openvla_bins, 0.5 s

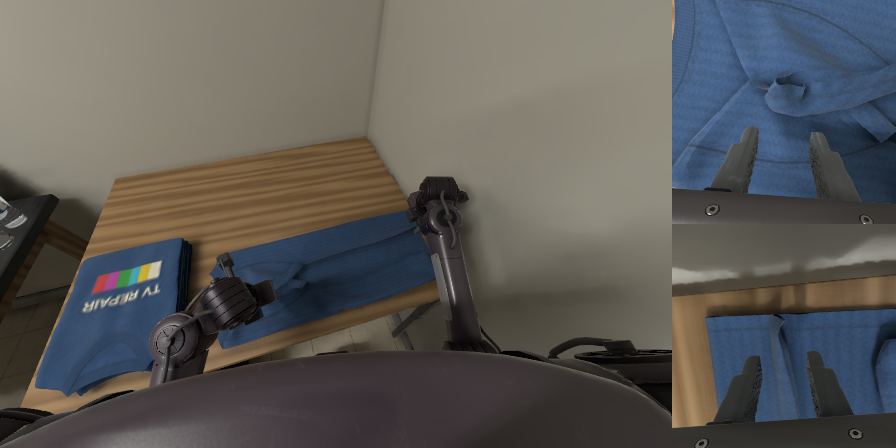R 252 0 713, 8 37 93, 27 89 -37, 36. L -194 189 564, -10 29 95, 91 -35 20, 40. Base. Head -5 54. Camera 646, 0 -59 -81

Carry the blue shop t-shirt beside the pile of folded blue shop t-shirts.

128 115 110 128 128 128 82 128 116 111 128 128 128 94 128 128 128 128 128
